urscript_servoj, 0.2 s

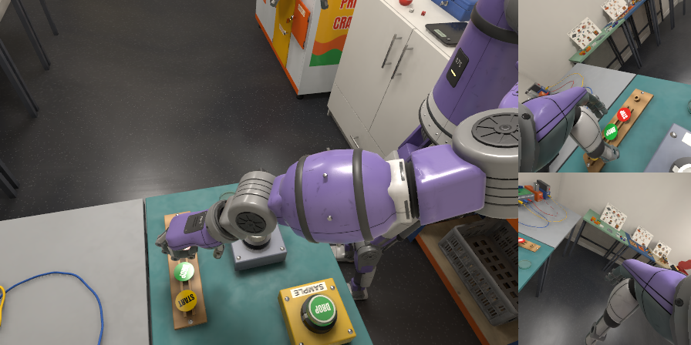R joints 94 49 -66 131 -117 100 -105, 400 -127 340, 0 0 -100, 100 0 0, 96, tips 15 -12 123, 21 106 124, 4 106 125, -13 107 122. L joints 87 51 -107 61 90 -27 9, 588 375 84, 0 1 -100, -99 10 0, 65, tips 15 -7 124, 23 -86 126, 6 -87 125, -10 -40 66. Torso joints 532. Camera 504 661 649, -4 -65 -76, -100 -1 7
servoj([1.6348, 0.8536, -1.1567, 2.2951, -2.0370, 1.7404, -1.8408]) # right
rq_move(0) # right
set_thumb([0.015, -0.012, 0.123]) # right
set_index([0.021, 0.106, 0.124]) # right
set_middle([0.004, 0.106, 0.125]) # right
set_ring([-0.013, 0.107, 0.122]) # right
servoj([1.5250, 0.8849, -1.8620, 1.0662, 1.5659, -0.4711, 0.1535]) # left
rq_move(83) # left
set_thumb([0.015, -0.007, 0.124]) # left
set_index([0.023, -0.086, 0.126]) # left
set_middle([0.006, -0.087, 0.125]) # left
set_ring([-0.010, -0.040, 0.066]) # left
set_torso([0.532])

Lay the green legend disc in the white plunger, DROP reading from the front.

servoj([1.6339, 0.8543, -1.1566, 2.2947, -2.0372, 1.7389, -1.8414]) # right
servoj([1.5317, 0.8210, -1.9071, 0.9947, 1.4205, -0.4811, 0.4470]) # left
rq_move(82) # left
set_ring([-0.010, -0.041, 0.066]) # left
